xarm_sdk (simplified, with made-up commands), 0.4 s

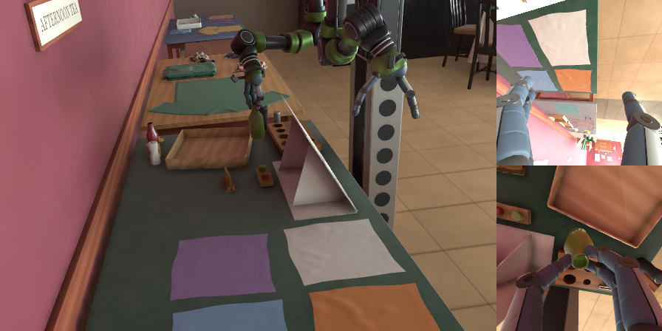R 331 -33 202, 0 1 -100, 32 -95 -1, 14, tips 0 -17 145, 12 16 147, -12 12 146. L 67 556 343, 19 42 -89, -97 23 -9, 126, tips 0 75 145, 12 -74 147, -12 -74 147. Base. Camera 511 1633 743, -7 -90 -42, -99 11 -7
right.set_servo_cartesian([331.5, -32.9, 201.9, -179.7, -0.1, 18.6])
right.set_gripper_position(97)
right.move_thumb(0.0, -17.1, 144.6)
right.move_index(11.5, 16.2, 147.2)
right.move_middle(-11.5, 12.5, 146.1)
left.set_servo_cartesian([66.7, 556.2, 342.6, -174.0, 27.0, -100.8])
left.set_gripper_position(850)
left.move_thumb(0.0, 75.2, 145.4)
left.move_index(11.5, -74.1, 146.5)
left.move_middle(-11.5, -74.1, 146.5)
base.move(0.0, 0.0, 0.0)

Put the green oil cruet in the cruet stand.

right.set_servo_cartesian([251.2, -39.0, 199.5, -179.7, 0.2, 30.0])
right.set_gripper_position(3)
right.move_thumb(0.0, -1.9, 138.2)
right.move_index(11.5, 1.0, 141.1)
right.move_middle(-11.5, 1.8, 141.5)
left.set_servo_cartesian([66.3, 556.1, 342.7, -174.0, 27.0, -100.8])
base.move(-0.1, -0.1, 0.0)
